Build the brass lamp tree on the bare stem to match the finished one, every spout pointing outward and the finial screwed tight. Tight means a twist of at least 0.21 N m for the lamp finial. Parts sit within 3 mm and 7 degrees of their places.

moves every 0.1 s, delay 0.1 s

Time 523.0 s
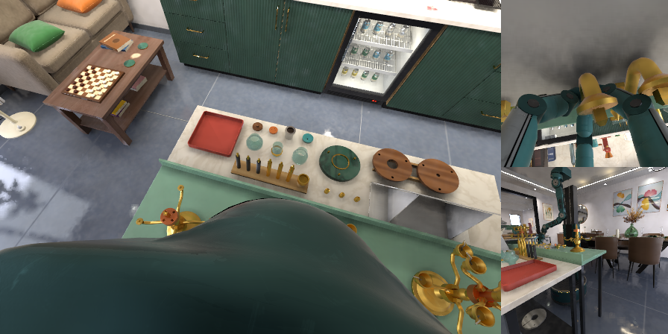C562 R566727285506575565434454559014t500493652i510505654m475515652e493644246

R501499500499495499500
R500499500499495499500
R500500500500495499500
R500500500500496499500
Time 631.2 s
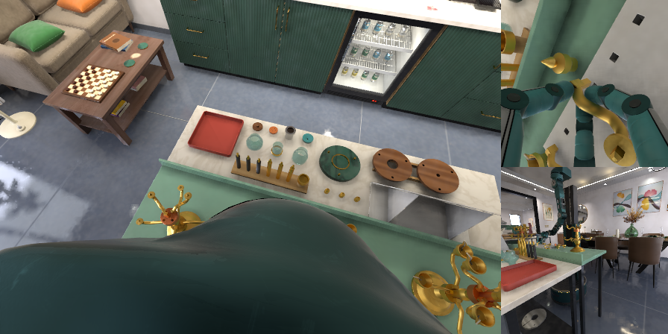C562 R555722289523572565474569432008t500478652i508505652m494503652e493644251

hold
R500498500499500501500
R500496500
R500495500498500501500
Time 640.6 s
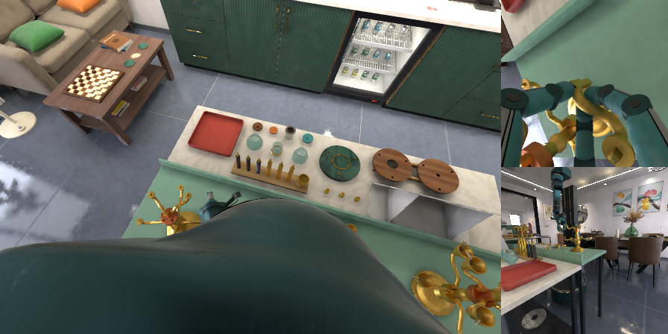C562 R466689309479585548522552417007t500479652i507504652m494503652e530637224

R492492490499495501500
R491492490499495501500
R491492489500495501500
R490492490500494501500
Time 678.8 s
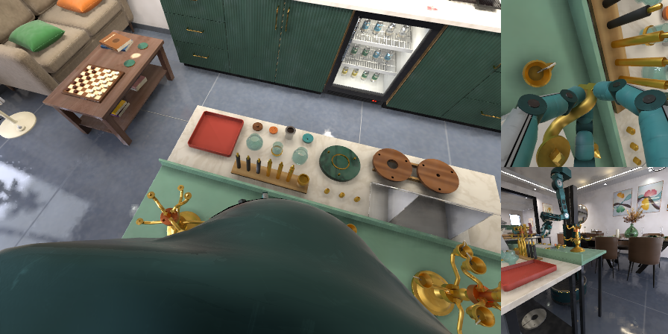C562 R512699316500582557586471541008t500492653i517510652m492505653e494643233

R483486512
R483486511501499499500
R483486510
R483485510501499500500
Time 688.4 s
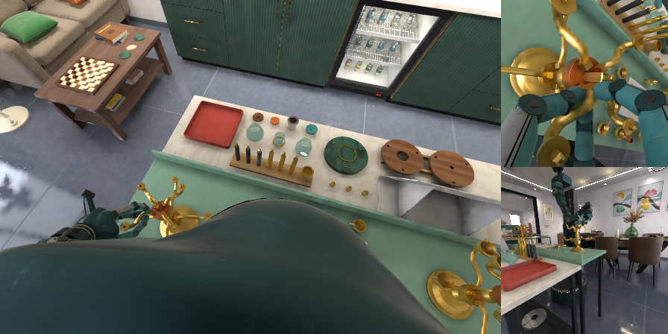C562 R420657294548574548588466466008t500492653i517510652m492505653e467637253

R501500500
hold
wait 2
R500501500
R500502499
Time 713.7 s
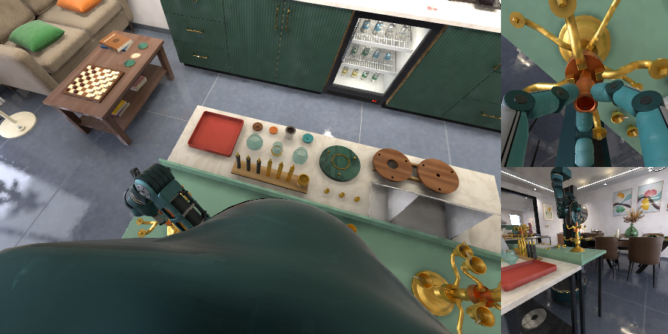C562 R428670301501600500600499501018t500484652i514508652m483510652e488643262

R501506500t499514493i482495491m521485487
R500506499t499514493i482495491m521485487
R500506499t499514493i482495491m520486487
R500505499t499514493i482495491m520486487
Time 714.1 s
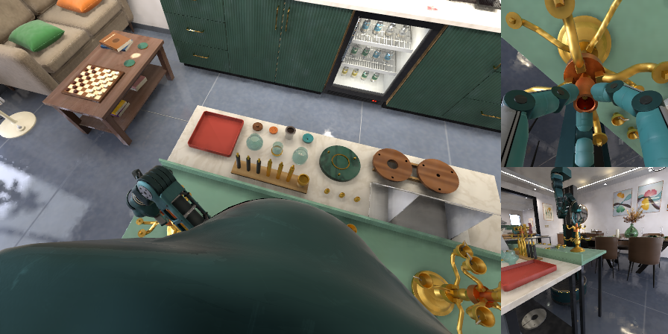C562 R428672301501600500600499501018t500484652i514508652m483510652e489643261

R500504499t499514493i482495491m520486487
Rt499514493i482495491m520485487
Rt499514493i482495491m520485487
Rt499514493i482495491m520485487
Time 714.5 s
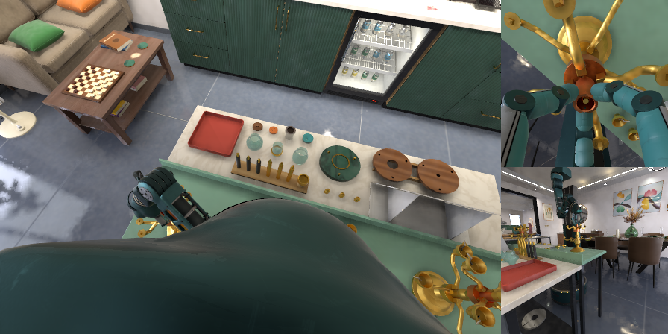C562 R428674301501600500600499501018t500484652i514508652m483510652e490643260

Rt499514493i482495491m520485487
Rt499514493i482495491m520485487
Rt499514493i482495491m520485487
Rt499514493i482495491m520485487
R501501499t499514493i482495491m520485487
R501503499t499514493i482495491m520485487
R501504499t499514493i482495491m521485486
R501505499t499514493i482495491m521485486
R501505499t499514493i482495491m520485487
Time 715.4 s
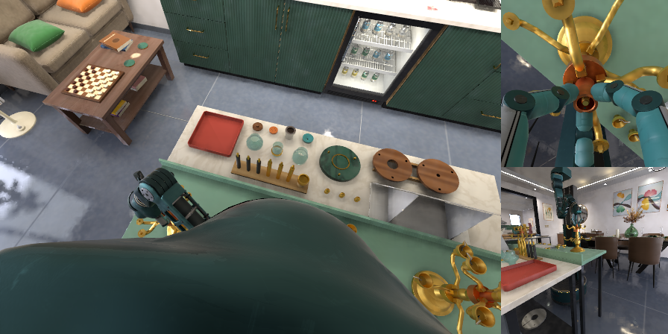C562 R428675301500600500600500501018t500484652i514508652m483510652e490643260

R501504499t499514493i482495491m520485487
R501504498t499514493i482495491m520485487
R501505498t499514493i482495491m520485486
R501505498t499514493i482495491m521485486
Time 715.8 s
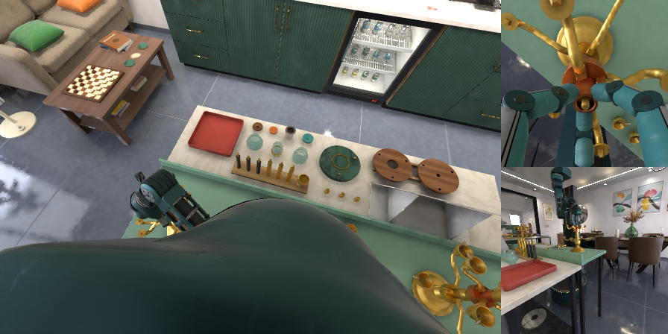C562 R428677301500600500600500501018t500484652i514508652m483510652e491643259

R501504499t499514493i482495491m520486487
Rt499514493i482495491m519486488
Rt499514493i482495491m519486488
Rt499514493i482495491m519486487
R501502499499500499500t499514493i482495491m519486487
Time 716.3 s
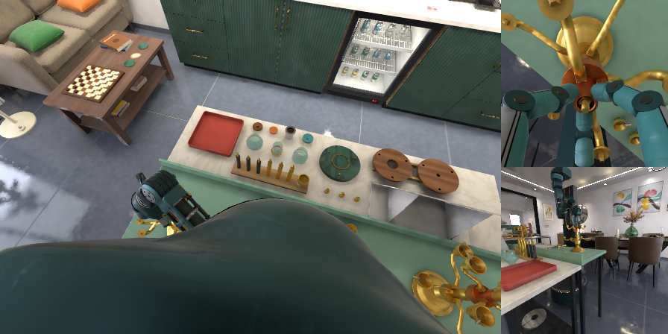C562 R428678301500600500600500501018t500484652i514508652m484509652e491643259

Rt499514493i482495491m519486488
Rt499514493i482495491m519486488
Rt499510495i487496494m515489492
Rt500504498i495499498m505496497
Rt500499500i501500500m499500500
Rt500499500
Rt500498500i501501500m499501500
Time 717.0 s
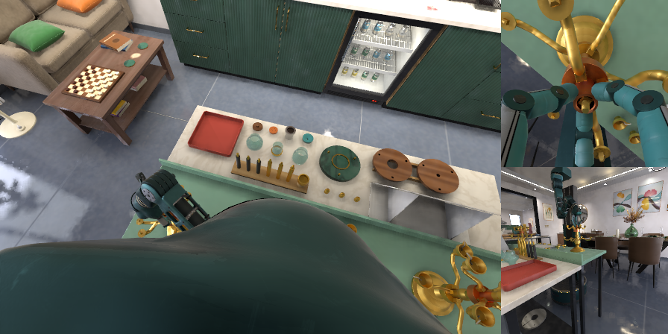C562 R428678301501600499600499501020t500483652i516509652m483510652e491643260

Rt500498500i501501500m498501500
Rt500495500i504502500m496502500
Rt500494500i505503500
Rt500496500i504502500m498501500
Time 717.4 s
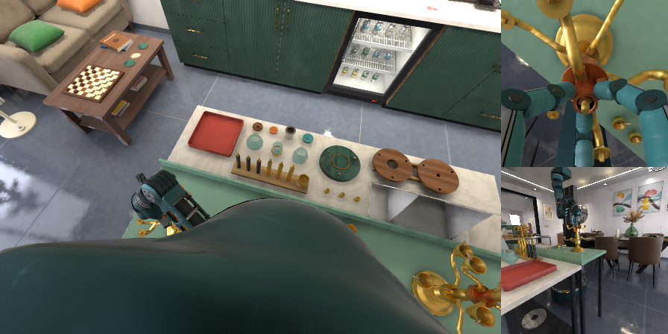C562 R428678301501600499600499501026t500479652i518510652m480511652e491643260

hold
hold
R500499500
R500497500
R500496500
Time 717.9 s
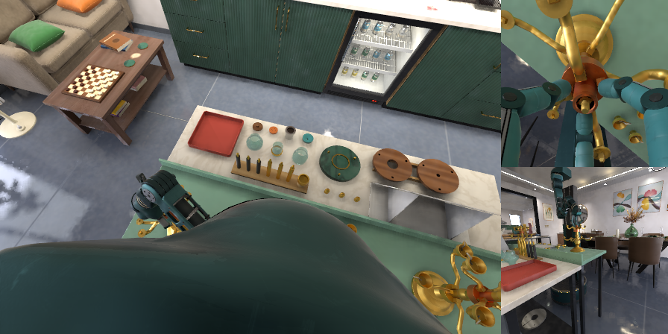C562 R428678301501600499600499501033t500475652i522513652m479512652e491643260

R500495500
R500494500
R500492500
R500490500
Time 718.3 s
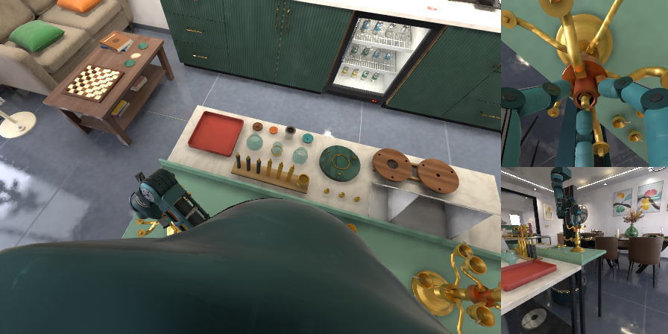C562 R428676301501600499600499501033t500475652i522513652m479512652e490643260

R499489500
R499489501
R500490500
R500492500
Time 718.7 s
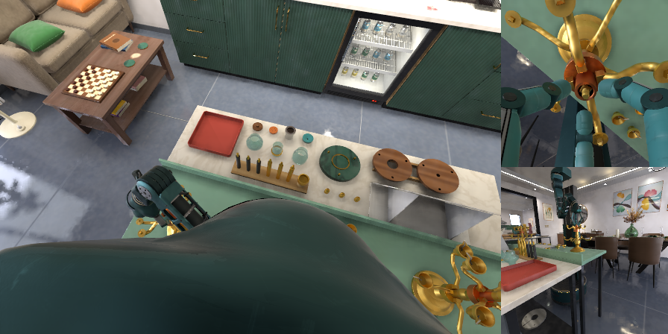C562 R428672301501600499600499501033t500475652i522513652m479512652e489643261

R500494499
hold
R500499500
hold
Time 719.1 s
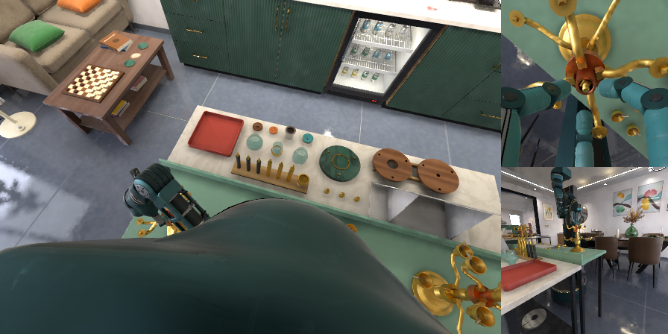C562 R428669301501600499600499501033t500475652i522513652m479512652e488643262

hold
R501494500t500493500i505503500m494503500
R501488500500500501500
R505484501501500503500
R511484503501500506500
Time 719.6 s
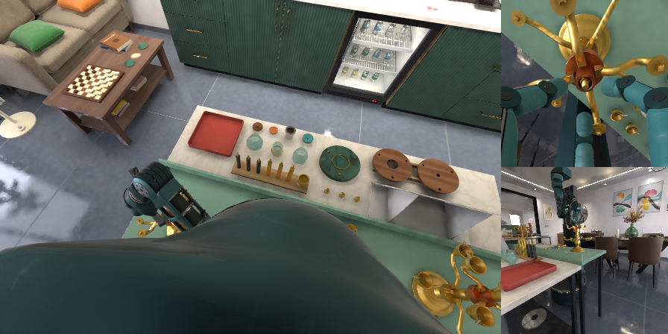C562 R428667301501600499600499501042t500470652i525515652m475515652e488642263

R522487506500501506500
R532492509500503504500
R540498511500506502500
R545503512499508500500
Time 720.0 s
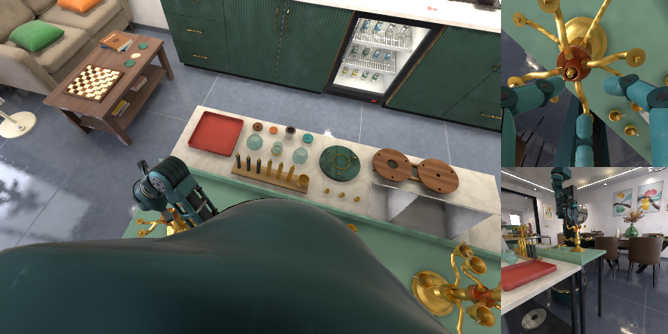C562 R436662303493600500600507499046t500468652i527515652m473516652e492643261

R547508513499510498500
R547512513499512497500
R547514513498513497500
R547514512498513497500
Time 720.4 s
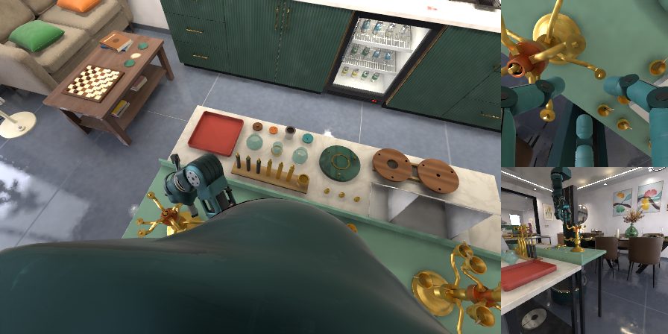C562 R455665308494600500599506485046t500468652i527515652m473516652e499644256

R548515511498514496500
R548517510498515496500
R548518508498515496500
R548518506498516496500
